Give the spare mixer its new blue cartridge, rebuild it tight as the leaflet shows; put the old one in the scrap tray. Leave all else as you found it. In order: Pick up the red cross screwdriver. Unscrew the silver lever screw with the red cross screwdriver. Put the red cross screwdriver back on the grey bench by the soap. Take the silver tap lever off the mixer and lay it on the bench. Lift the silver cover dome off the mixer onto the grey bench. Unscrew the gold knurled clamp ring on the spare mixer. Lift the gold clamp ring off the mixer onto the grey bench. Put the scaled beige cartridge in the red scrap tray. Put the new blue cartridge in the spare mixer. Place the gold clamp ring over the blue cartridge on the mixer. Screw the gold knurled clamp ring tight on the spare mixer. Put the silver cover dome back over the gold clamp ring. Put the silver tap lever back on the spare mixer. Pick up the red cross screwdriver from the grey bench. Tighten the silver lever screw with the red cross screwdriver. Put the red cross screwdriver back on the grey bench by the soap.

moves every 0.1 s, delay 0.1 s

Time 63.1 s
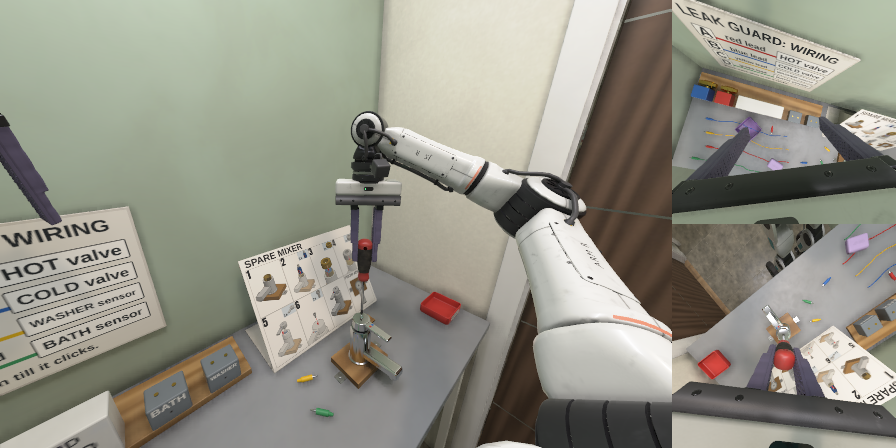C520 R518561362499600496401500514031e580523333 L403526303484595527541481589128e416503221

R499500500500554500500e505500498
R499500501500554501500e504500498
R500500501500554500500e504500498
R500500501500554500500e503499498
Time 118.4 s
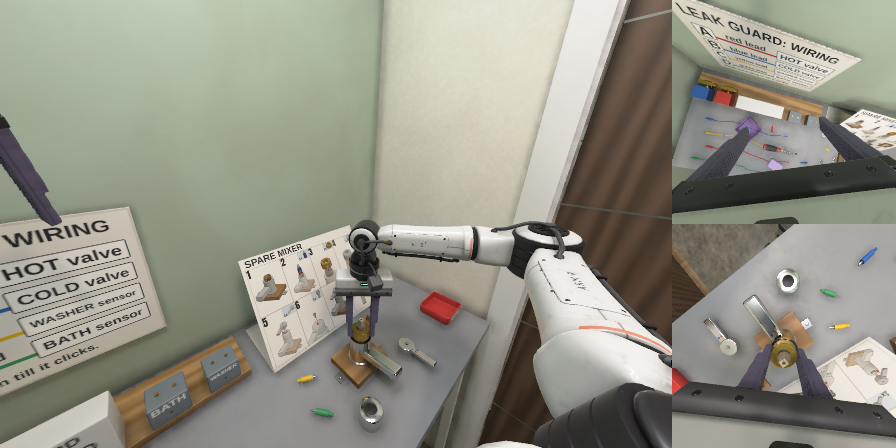C520 R518613362500600499402500480045e587541333 L403526303484595527541481589128e415503221

R499500501500446500500
R499500501500452500500
R499500501500463500500
R499500501500477500500
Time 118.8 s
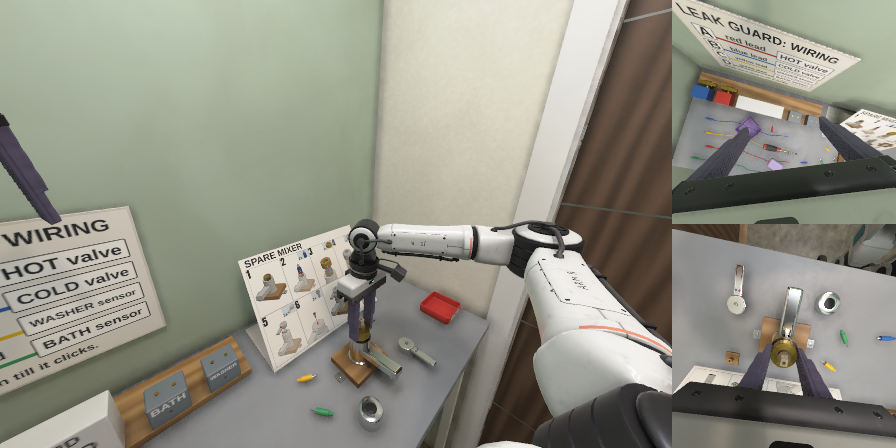C520 R519613362500600499434500425045e587541333 L403526303484595527541481589128e416503221

R499500501500490500500
hold
hold
R498500500500501500514
R498500501500501500513
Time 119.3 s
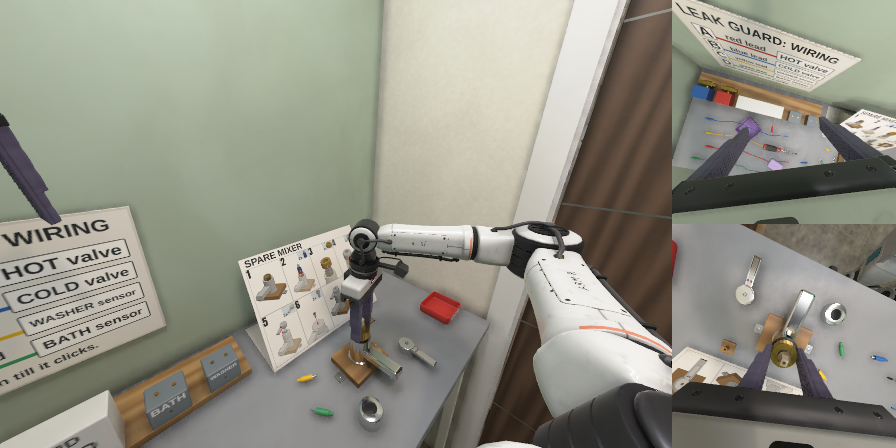C520 R519613362500600499446500416044e587542333 L403526303484595527541481589128e416503221

hold
R500501500
R501500499500502500500
R501500500500512500500
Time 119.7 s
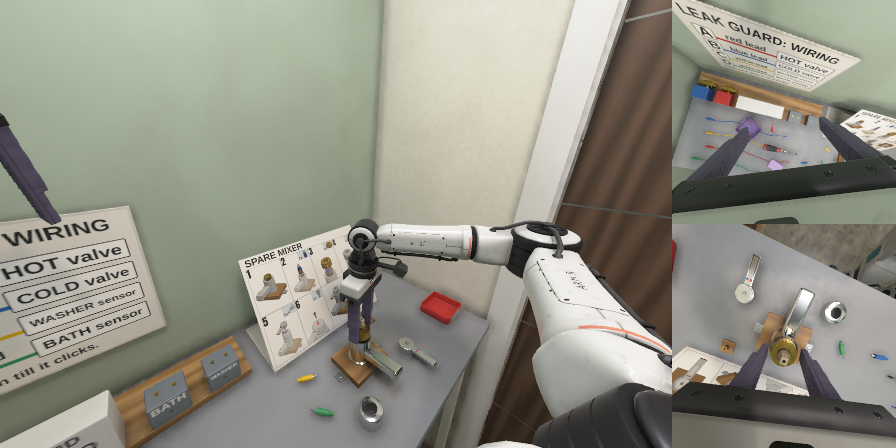C520 R518614362500600499445500416057e587542333 L403526303484595527541481589128e416503221

R500500500500524500500
R500500500500537500500
R500500500500548500500e501497499
R500500500500553500500e500496500
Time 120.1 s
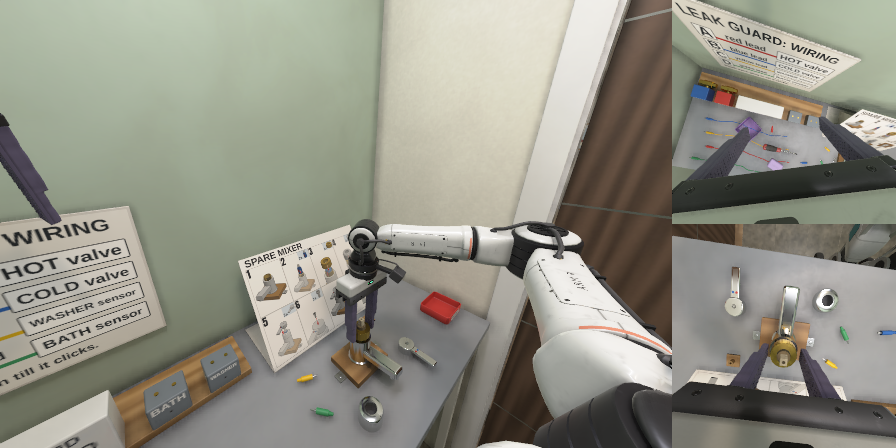C520 R518614362500600499420500440057e587542333 L403526303484595527541481589128e416503221

R500500500500554500500
R500501500500554500500
R500500500500553500500
R500500500500553500500
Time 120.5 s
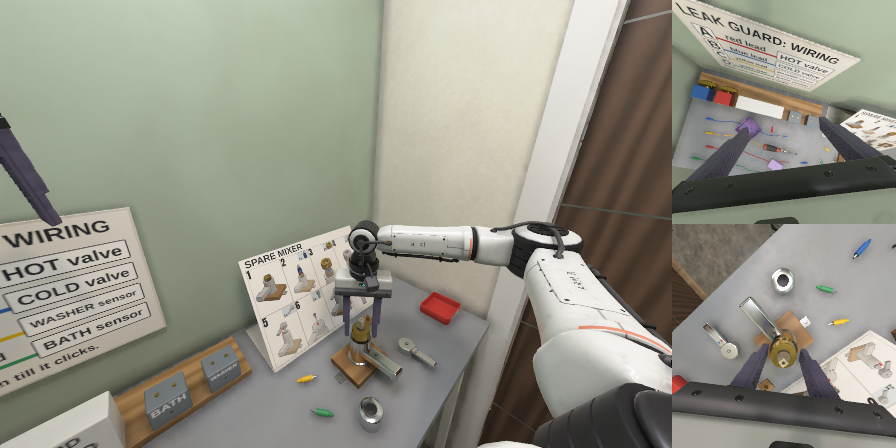C520 R518614362500600500404500528057e587542333 L403526303484595527541481589128e415503221

R500500500500554500500
R500500500500554500500e501498499
R500500500500553500500e501497499
R500500500500553500500e500499500
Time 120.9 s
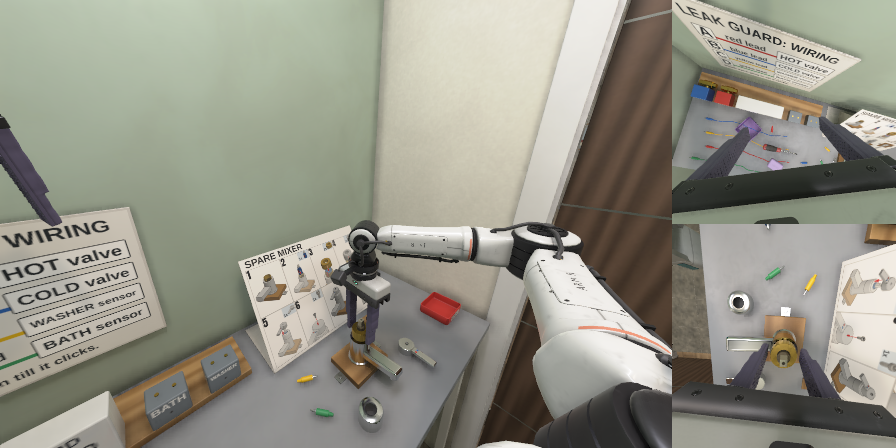C520 R518614362500600500447500585057e587542333 L403526303484595527541481589128e415503221

R500500500500554500500
R500500500501554500500
R501500500500553500500
R501500500500553500500
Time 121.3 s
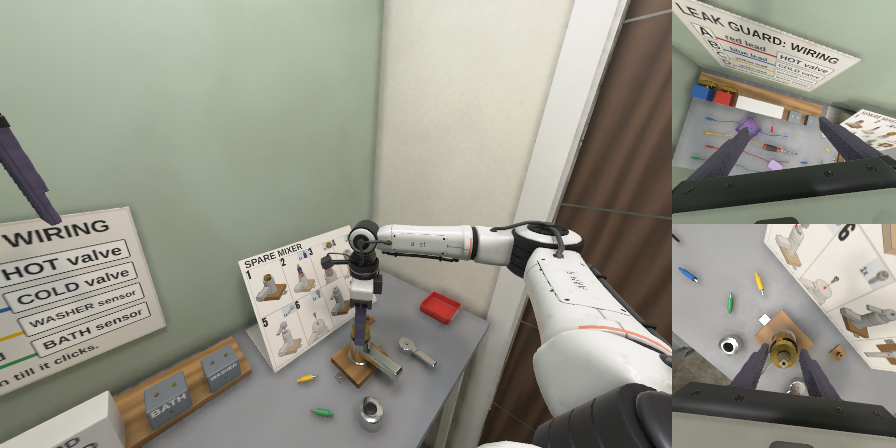C520 R518614363500600501526499597057e587542333 L403526303484595527541481589128e415503221

R500500501500554500500e499497500
R500500500500554500500
R500499500500554500500
R500500500500553500500
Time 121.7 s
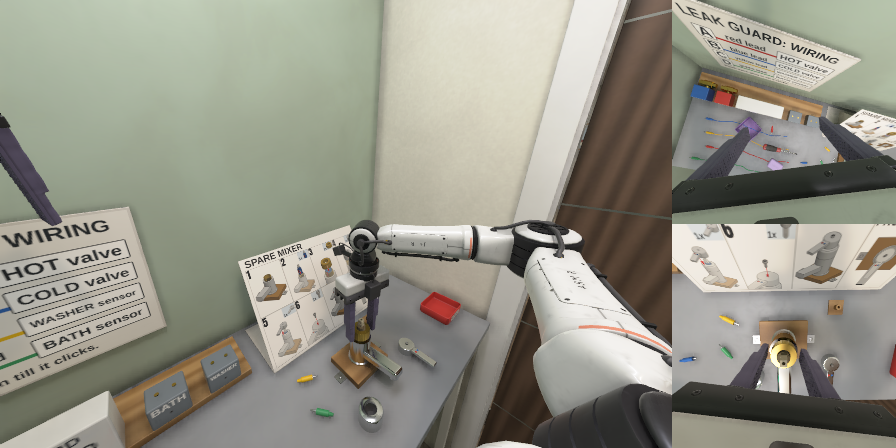C520 R518614363500600500593500537057e587541333 L403526303484595527541481589128e415503221

R500500500500553500500
R500500500500554500500
R500500500500554500500e499497500
R500500500500553500500
